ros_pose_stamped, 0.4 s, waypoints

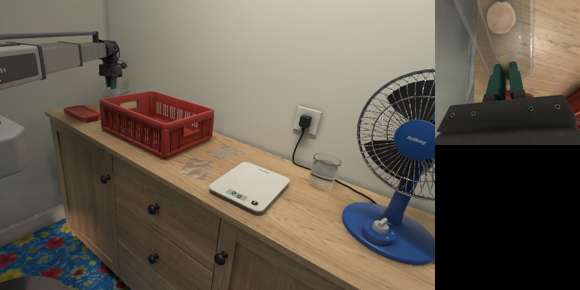R 758 391 96, 0 0 -100, 37 -93 0, 11. Base. Camera -119 -761 427, 79 45 -40, 53 -84 10
pose: {position: {x: 0.7579, y: 0.3915, z: 0.0963}, orientation: {x: -0.982, y: -0.190, z: 0.001, w: 0.001}}
gripper: {position: 0.0106}
base: {forward: 0.0000, left: 0.0000, turn_left: 0.000}

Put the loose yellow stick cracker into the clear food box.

pose: {position: {x: 0.7579, y: 0.3914, z: 0.0480}, orientation: {x: -0.982, y: -0.190, z: 0.001, w: 0.001}}
gripper: {position: 0.0078}
base: {forward: 0.0001, left: 0.0000, turn_left: 0.000}
